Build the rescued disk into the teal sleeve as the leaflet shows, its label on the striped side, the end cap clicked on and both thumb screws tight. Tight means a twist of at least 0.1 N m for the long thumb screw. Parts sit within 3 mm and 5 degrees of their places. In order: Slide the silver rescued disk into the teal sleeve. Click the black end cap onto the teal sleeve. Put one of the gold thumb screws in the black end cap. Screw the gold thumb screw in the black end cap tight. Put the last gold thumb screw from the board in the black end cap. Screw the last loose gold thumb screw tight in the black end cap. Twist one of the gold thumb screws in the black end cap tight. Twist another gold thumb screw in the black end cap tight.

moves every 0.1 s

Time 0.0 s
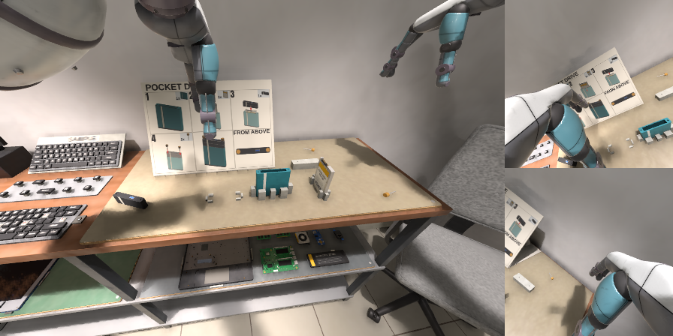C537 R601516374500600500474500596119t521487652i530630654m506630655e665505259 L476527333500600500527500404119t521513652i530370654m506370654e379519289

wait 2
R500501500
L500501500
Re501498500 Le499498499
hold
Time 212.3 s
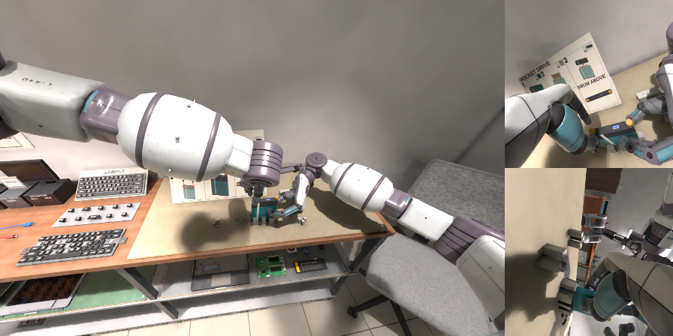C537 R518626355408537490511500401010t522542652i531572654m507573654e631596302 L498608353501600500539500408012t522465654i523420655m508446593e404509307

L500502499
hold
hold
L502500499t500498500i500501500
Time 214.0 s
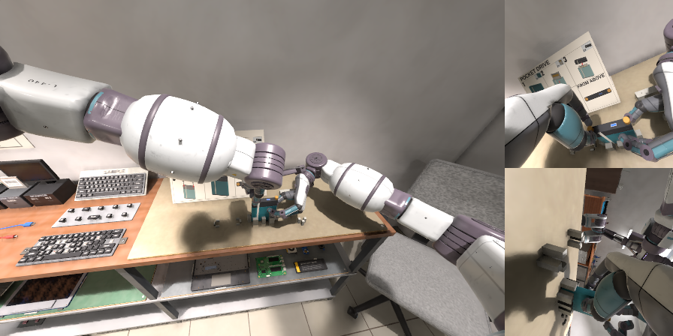C537 R518626355408537490511500401010t522542652i531572654m507573654e631596302 L499608352500600500539500408002t521458654i524426655m508446593e405509307

Lt500499499i500505500
Lt501493498i501506498
Lt502482494i503516494m500500497
Lt504472489i505524489m500501496
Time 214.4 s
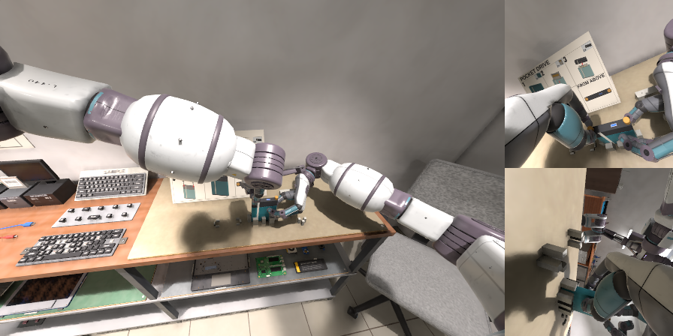C537 R518626355408538490511500401010t522542652i531572654m507573654e631596302 L499608353500600500539500408000t521456654i524428655m508446592e405509307

Lt504470488i505526488m500500496
L500499500500502500500i503527488m500500496
L501500500500512500500m500500496
L500499500500524500500m500500496e479494490
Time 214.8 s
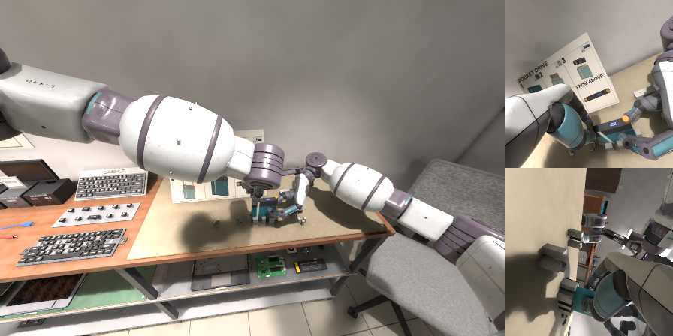C537 R517626355408537490511500401010t522542652i531572654m507573654e631596302 L499608353500600500533500406000t521454653i526429655m508446586e403509307

R500500499 L500500500500534500500m500500496
L500500500500537500500
L501500500500530499500m500500496
L500499500500519499500
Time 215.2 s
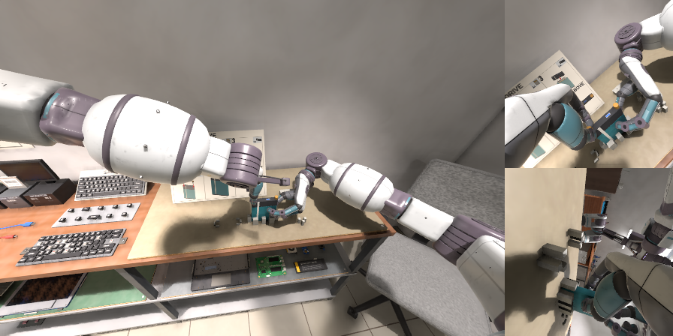C537 R518626355408537490511500401010t522542652i531572654m507573654e632596302 L499608353499600500489500401000t523454653i526429655m508446582e393508301

L500499500499512499500
L500499500499510499500m500499498
L500499500500510499500
L499499500500510499500
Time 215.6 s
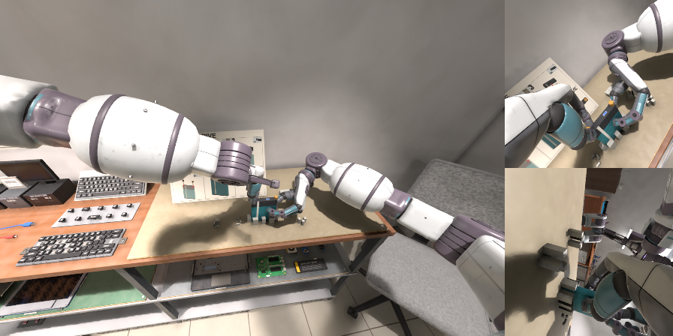C537 R517626355408537490511500401010t522542652i531572654m507573654e631596302 L500608353500600500473500404000t523454653i526429655m508445579e389508299

R500500499 L500500499500500500500
hold
hold
hold
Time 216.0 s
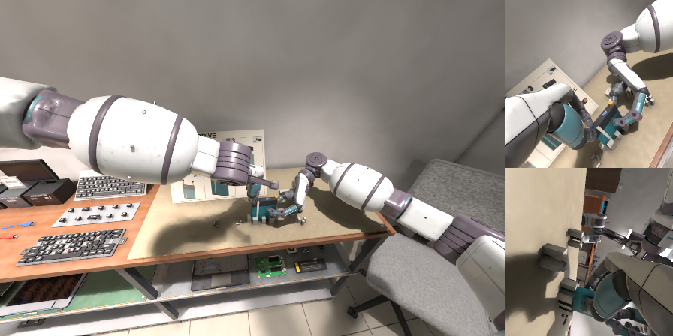C537 R517626355408537490511500401010t523542652i531572654m506573654e631596302 L500608353499600501473501404000t523454653i526429655m508445579e389509299

hold
Lt502475490i503524489
Lt501489496i501511496
Lt499500500i499500500
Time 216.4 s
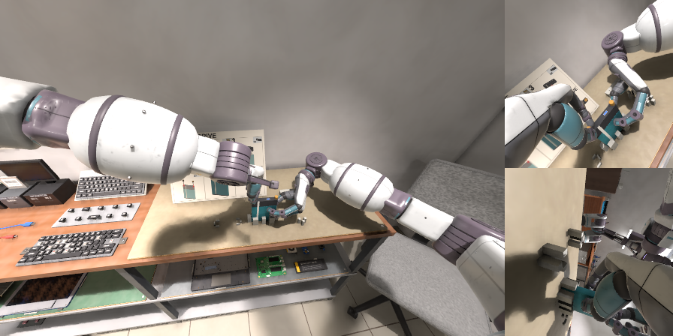C537 R518626355408538490511500401010t523542652i531572654m507573654e631596302 L499608353499600501474501404000t524454653i528429655m508445579e389509299

L501500499t499500500
Lt500500499i500499500
Lt500500499i500499500
Lt500501500i500498500
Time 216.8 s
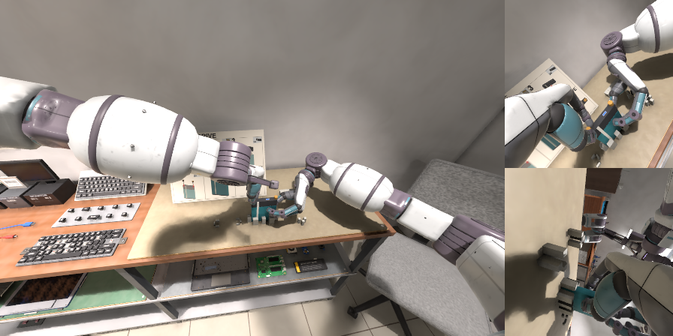C537 R517626355408538490511500401010t522542652i531572654m507573654e631596302 L500608353500600500473500404000t523456653i526427655m508445579e389509299

Lt500506500i499494500m500501502
Lt499511500i497488499m500501507
Li497490500m500500507
Lt499506500i498495500m500500508
